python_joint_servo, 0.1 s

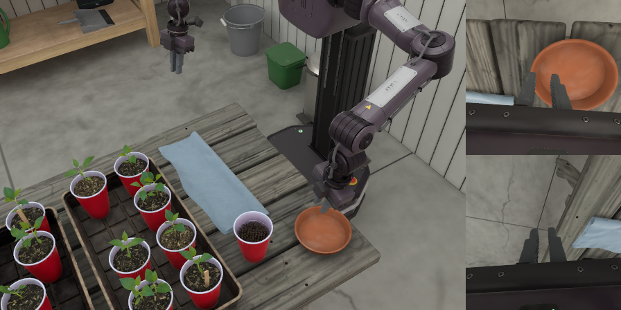R joints 99 39 -99 104 -73 -4 135, 523 -117 153, 23 12 -97, -34 94 3, 13. L joints 93 83 -106 77 -74 15 82, 422 540 72, 8 -20 -98, 5 98 -20, 21. Torso joints 667. Camera 958 1092 1039, -32 -62 -72, -86 50 -5
right.servo_j([1.724, 0.684, -1.731, 1.808, -1.271, -0.065, 2.348])
right.gripper.move(0.013)
left.servo_j([1.622, 1.454, -1.851, 1.337, -1.285, 0.266, 1.425])
left.gripper.move(0.021)
torso.move(0.667)

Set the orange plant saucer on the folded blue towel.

left.servo_j([1.604, 1.471, -1.841, 1.240, -1.294, 0.329, 1.466])
